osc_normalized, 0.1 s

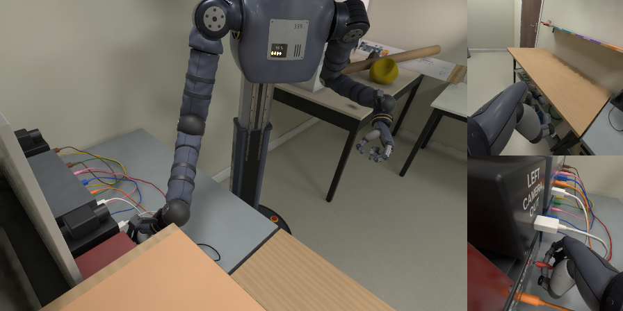R 413 -506 49, 31 -38 -87, -87 -49 -9, 1, tips 17 35 106, 19 56 108, 7 45 63, -10 43 56, -22 41 51. L 336 241 268, 19 -74 -64, -97 -25 0, 11, tips 18 -29 107, 17 -65 108, 6 -43 74, -10 -40 66, -21 -39 59. Base. Camera 952 -365 786, -78 21 -59, 22 97 6

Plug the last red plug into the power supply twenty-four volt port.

[0.000, 0.000, 0.000, 0.000, 0.000, 0.000, 1.00, 0.001, 0.007, 0.000, 0.004, -0.006, -0.006, 0.000, 0.000, 0.000, 0.000, 0.000, 0.000, 0.000, 0.000, 0.000, 0.000, 0.000, 0.000, 0.000, 0.000, 0.000, 0.77, 0.000, 0.000, 0.000, 0.000, 0.000, 0.000, 0.000, 0.000, 0.000, 0.000, 0.000, 0.000, 0.000, 0.000, 0.000, 0.000, 0.000, 0.000]
